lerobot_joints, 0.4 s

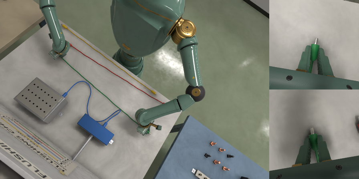R joints 82 47 -110 100 -148 102 -57, 430 -337 875, -2 -41 -91, -100 7 -1, 15. L joints 84 51 -111 85 -144 91 -75, 486 429 875, 3 43 -90, 100 -7 0, 15. Torso joints 382. Base. Camera 722 237 1921, -37 -3 -93, -56 80 20
{"right_j1.pos": 82.5, "right_j2.pos": 46.9, "right_j3.pos": -110.1, "right_j4.pos": 99.8, "right_j5.pos": -148.2, "right_j6.pos": 102.3, "right_j7.pos": -56.5, "right_grip.pos": 14, "left_j1.pos": 83.6, "left_j2.pos": 50.6, "left_j3.pos": -110.7, "left_j4.pos": 85.0, "left_j5.pos": -144.3, "left_j6.pos": 90.6, "left_j7.pos": -74.9, "left_grip.pos": 14, "t1.pos": 382.1, "forward.pos": 0.0, "left.pos": 0.0, "turn_left.pos": 0.0}

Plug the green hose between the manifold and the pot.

{"right_j1.pos": 88.0, "right_j2.pos": 46.9, "right_j3.pos": -111.2, "right_j4.pos": 102.6, "right_j5.pos": -147.8, "right_j6.pos": 103.0, "right_j7.pos": -64.4, "right_grip.pos": 0, "left_j1.pos": 88.7, "left_j2.pos": 51.7, "left_j3.pos": -112.0, "left_j4.pos": 90.8, "left_j5.pos": -145.4, "left_j6.pos": 92.3, "left_j7.pos": -80.9, "left_grip.pos": 0, "t1.pos": 382.0, "forward.pos": 0.1, "left.pos": 0.0, "turn_left.pos": 0.0}
